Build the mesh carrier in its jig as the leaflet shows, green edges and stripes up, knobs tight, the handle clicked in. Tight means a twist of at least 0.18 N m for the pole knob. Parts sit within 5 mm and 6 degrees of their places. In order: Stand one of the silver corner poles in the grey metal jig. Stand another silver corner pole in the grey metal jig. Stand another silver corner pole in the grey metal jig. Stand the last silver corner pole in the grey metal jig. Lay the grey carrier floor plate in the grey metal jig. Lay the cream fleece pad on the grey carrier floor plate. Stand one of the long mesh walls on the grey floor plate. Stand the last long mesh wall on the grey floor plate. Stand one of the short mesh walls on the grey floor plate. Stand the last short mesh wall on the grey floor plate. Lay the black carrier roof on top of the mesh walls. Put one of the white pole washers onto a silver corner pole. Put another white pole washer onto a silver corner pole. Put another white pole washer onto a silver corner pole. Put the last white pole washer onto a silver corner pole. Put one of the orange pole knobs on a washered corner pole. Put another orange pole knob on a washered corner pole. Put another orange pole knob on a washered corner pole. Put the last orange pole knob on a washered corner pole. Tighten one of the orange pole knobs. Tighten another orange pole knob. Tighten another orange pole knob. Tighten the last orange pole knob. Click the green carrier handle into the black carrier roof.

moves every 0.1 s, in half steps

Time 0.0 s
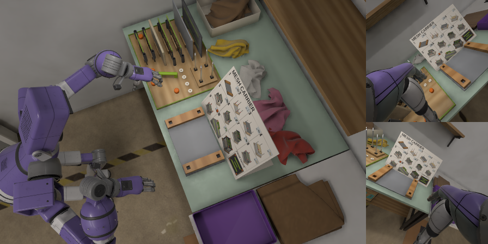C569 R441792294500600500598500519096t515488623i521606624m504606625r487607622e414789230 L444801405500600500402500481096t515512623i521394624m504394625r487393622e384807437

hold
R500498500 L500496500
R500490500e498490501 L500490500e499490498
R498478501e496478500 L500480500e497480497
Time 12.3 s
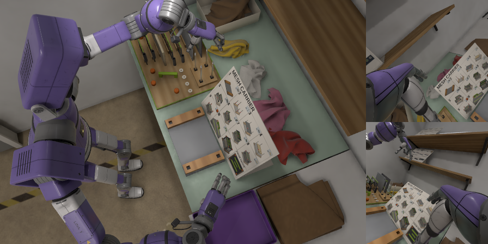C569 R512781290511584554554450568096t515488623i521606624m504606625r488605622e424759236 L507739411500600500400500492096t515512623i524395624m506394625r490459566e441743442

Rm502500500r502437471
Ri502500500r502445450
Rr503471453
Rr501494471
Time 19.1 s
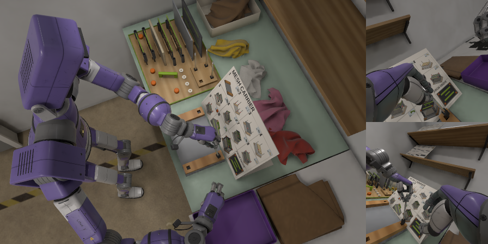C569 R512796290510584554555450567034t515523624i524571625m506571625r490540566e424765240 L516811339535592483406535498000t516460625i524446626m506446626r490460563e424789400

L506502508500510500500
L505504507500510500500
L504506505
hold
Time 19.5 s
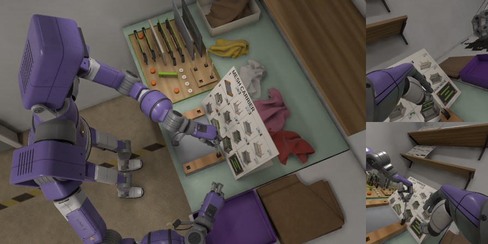C569 R512796290510584554555450567034t515523624i524571625m506571625r490540566e424765240 L517812341534592481406535503000t516460625i524446626m506446626r490460563e425788404

L500504500
L498506501
L493504503
L491500504
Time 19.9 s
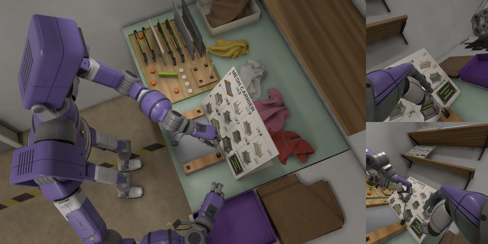C569 R512796290510584554555450567034t515523624i524571625m506571625r490540566e424765240 L516812341534592481406535503000t516460625i524446626m506446626r490460563e424789404

L491502504
L493504503
L500504500503500503500
L509502496505500507500
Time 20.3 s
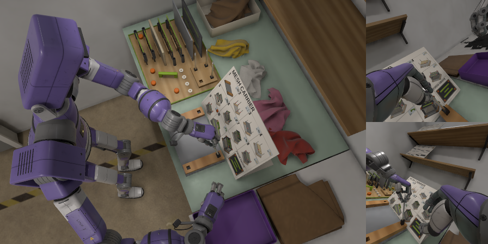C569 R512796290510584554554450567034t515523624i524571625m506571625r490540566e424765240 L515813341533593482406534504000t516460625i524446626m506446626r490460563e423789404

L521502489508500514500
L530504485511500519500
L531506482511500521500
L528510484511500519500
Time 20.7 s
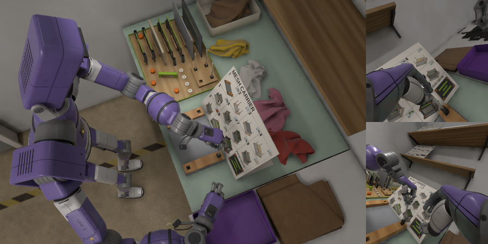C569 R512796290510584554555450567034t515523624i524571625m506571625r490540566e424765240 L521814338520597489402520506000t515459624i524445626m506449625r490460563e432784398

L521514489508500514500t500497499
L515518494504500509500i499502499
hold
hold
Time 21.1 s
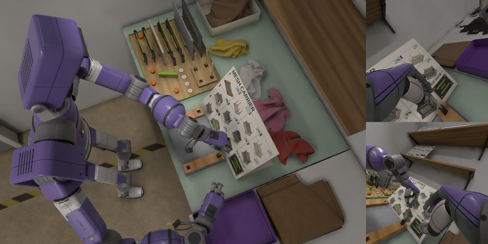C569 R512796290510584554555450567034t515523624i524571625m506571625r490540566e424765240 L523817337514599492401514506000t515458624i524444626m506450624r490460563e436780393

L501502502
hold
L500500500
L500488500
L501474502
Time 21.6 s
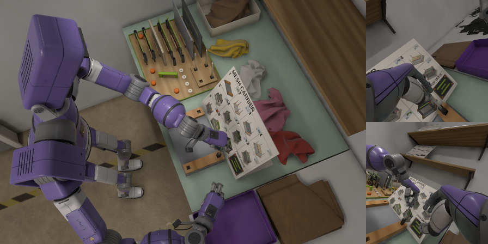C569 R512796290510584554555450567034t515523624i524571625m506571625r490540566e424765240 L523815337514599492401514506000t515458624i524444626m506450624r490460563e436780393

L497466503498500494500e503498516
L489472505496500491500
L479484507494500485500
L474494509491500480500
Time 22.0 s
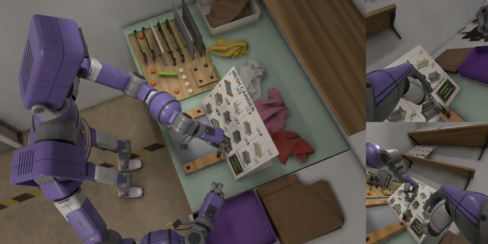C569 R512796290510584554554450567034t515523624i524571625m506571625r490540566e424765240 L520810339523597488403523505000t515458624i524444626m506450624r490460563e434782398

L472500510490500476500
L472500512490500476500
L476502510491500480500
L483502505494500485500
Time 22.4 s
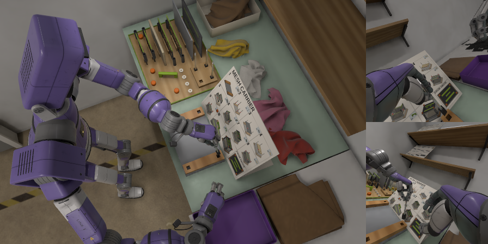C569 R512796290510584554554450567034t515523624i524571625m506571625r490540566e424765240 L515810341538591482408539503000t515458624i524444626m506450624r490460563e424789404

L492504501497500493500
hold
L500502500
hold
hold
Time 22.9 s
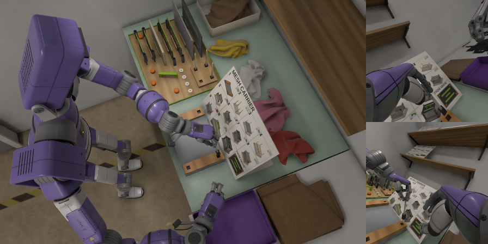C569 R512796290510584554554450567034t515523624i524571625m506571625r490540566e424765240 L515810341539590481409541503000t515458624i524444626m506450624r490460563e422790405

L499516498496502495500
L501532497492502492500
L500530500
L502512499498500496500
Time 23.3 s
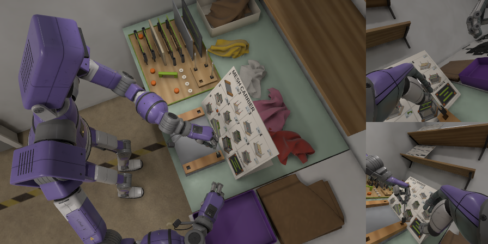C569 R512796290510584554554450567034t515523624i524571625m506571625r490540566e424765240 L515815340543588478410544502000t515458624i524444626m506450624r490460563e419792404

L503508501
L500506500
hold
hold
hold
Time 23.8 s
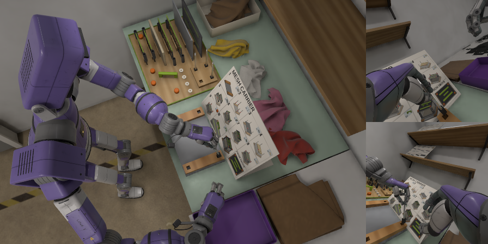C569 R512796290510584554555450567034t515523624i524571625m506571625r490540566e424765240 L515816340543587478411545502000t515458624i524444626m506450624r490460563e418792404

L500506500
L498510501500498500500
L496510502
L496506502
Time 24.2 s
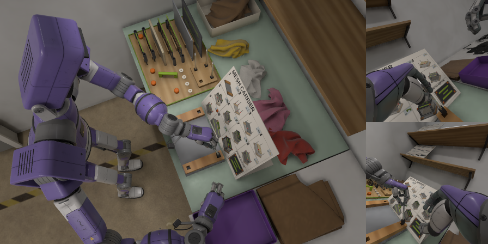C569 R512796290510584554555450567034t515523624i524571625m506571625r490540566e424765240 L515818340543587478411545501000t515458624i524444626m506450624r490460563e417793404

L494504502
L493502503
L491502504
L493502503
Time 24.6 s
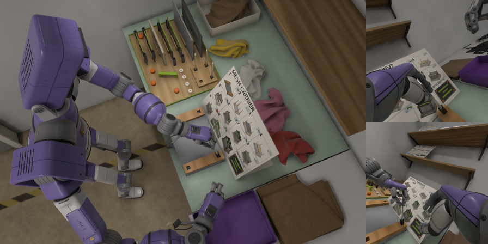C569 R512796290510584554554450567034t515523624i524571625m506571625r490540566e424765240 L513818341543587478411545501000t515458624i524444626m506450624r490460563e416793404

L500502500502500504500
L508500494503500507500
L521498489508500518500e547476488
L533498486512500528500
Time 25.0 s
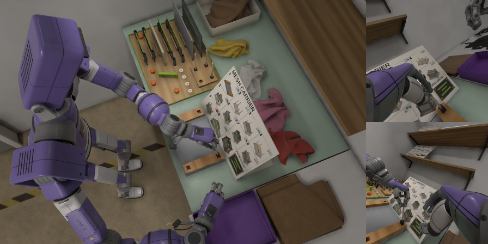C569 R512796290510584554554450567034t515523624i524571625m506571625r490540566e424765240 L516819340535592482407536503000t515458624i524444626m506450624r490460563e421791403

L537500484513500529500
L531506487511500526500
L522512490508500518500
L513518494504500509500
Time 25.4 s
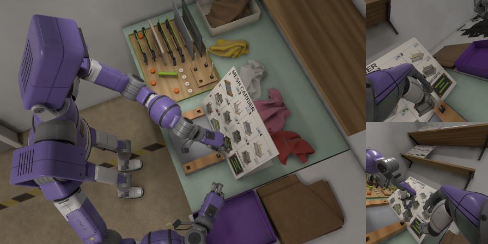C569 R512796290510584554555450567034t515523624i524571625m506571625r490540566e424765240 L521821337518598489402519505000t515458624i524444626m506450624r490460563e432784396

L506512498502500504500
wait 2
L500500500
hold
Lt500502500i500499500m500496501
L500498500t500510500i500493500m500489501r500500502
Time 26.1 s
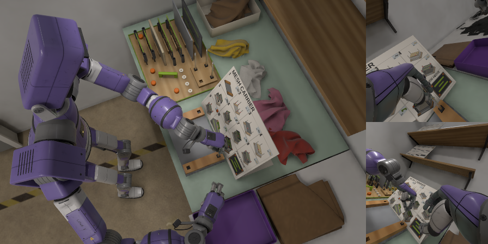C569 R512796290510584554555450567034t515523624i524571625m506571625r490540566e424765240 L522822337518598489402518505000t515458624i524444626m506449625r490460563e433783395

Lt500515501i501489500m500484501r500500503
Lt500514500i500490499m500485500
L500494500i499493499m501489500
L500486500i499498500m500496500
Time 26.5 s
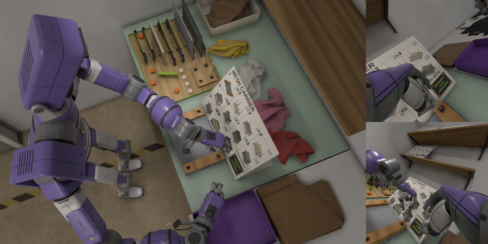C569 R512796290510584554555450567034t515523624i524571625m506571625r490540566e424765240 L522821337518598489402518505025t515472624i524433625m506433625r490460566e433783395

L502466499m500500501
L502446504
L497436519501500502500m500501500
L493438540e512486538
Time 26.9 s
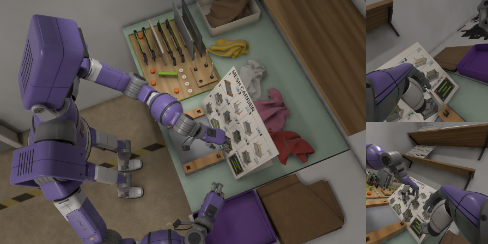C569 R512796290510584554555450567034t515523624i524571625m506571625r490540566e424765240 L521811339518598489402518505026t515474624i524433625m506432626r490460566e435781397

L491460569502498504500
L487486595502498506500
L487496606503498507500
L489496605505498507500
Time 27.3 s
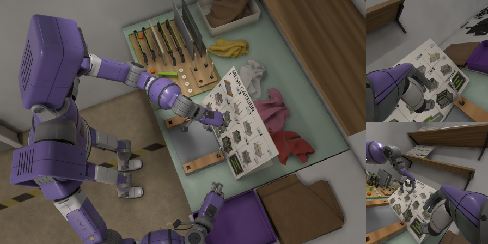C569 R512796290510584554555450567034t515523624i524571625m506571625r490540566e424765240 L519806358514599491401515504026t515474624i524433625m506432625r490460566e433781411

L488494603505498507500
L484494605503498507500
L484496609502498506500e472482575
L487498610502498506500
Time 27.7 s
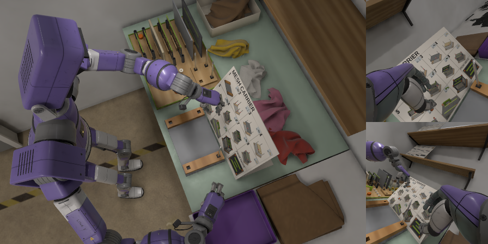C569 R512796290510584554555450567034t515523624i524571625m506571625r490540566e424765240 L515804381511599494401511502026t515474624i524433625m506432625r490460566e427778427

L490500607503498507500
L490502607503496507500
L492500608504496505500
L496498606504498505500t500498500i500503500m500503500
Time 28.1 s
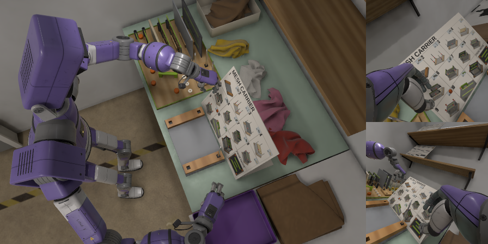C569 R512796290510584554555450567034t515523624i524571625m506571625r490540566e424765240 L513805404506600497400506501026t515474624i524433625m506432625r490460566e420774440

L506498609502498506500t500496499i500503499m500502499
L514498609502498506500t501482495i499509498m500509497r500500498
L522496602502498506500t500499500i500501500m500501500r500500501
L527496597504498505500t501488497i499506499m500506498r500500499
